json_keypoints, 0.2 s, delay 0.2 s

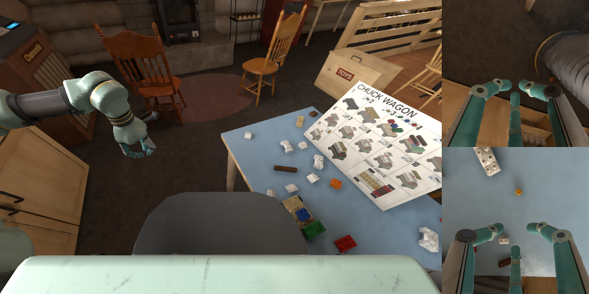R 45 -576 831, 0 0 -100, -99 11 0, 46, tips 0 -31 147, 27 15 147, -27 16 146. L 420 278 861, 0 0 -100, -23 -97 0, 16, tips 0 16 146, 14 -8 146, -13 -8 147. Base. Head 0 52. Camera 98 -1 1295, 62 0 -78, 0 -100 0
{"right": {"points": [44.1, -576.2, 950.7, 77.5, -579.8, 830.8, 11.5, -572.7, 830.6], "thumb": [0.0, -31.4, 146.7], "index": [26.9, 15.5, 146.7], "middle": [-27.0, 15.9, 146.4]}, "left": {"points": [420.1, 278.3, 981.2, 415.7, 261.0, 861.2, 423.9, 295.7, 861.2], "thumb": [0.0, 15.7, 146.5], "index": [13.9, -8.3, 146.3], "middle": [-13.3, -8.2, 146.8]}, "base": [0.0, 0.0, 0.000], "head": [-0.001, 0.901]}

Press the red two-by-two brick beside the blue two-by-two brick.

{"right": {"points": [72.4, -611.5, 949.7, 109.4, -615.5, 829.8, 36.0, -607.6, 829.6], "thumb": [0.0, -35.4, 146.7], "index": [29.9, 17.5, 146.7], "middle": [-30.0, 17.9, 146.4]}, "left": {"points": [420.4, 278.2, 981.1, 415.9, 260.8, 861.1, 424.1, 295.8, 861.1], "thumb": [0.0, 16.2, 146.3], "index": [13.9, -8.4, 146.2], "middle": [-13.2, -8.2, 146.8]}, "head": [0.002, 0.900]}
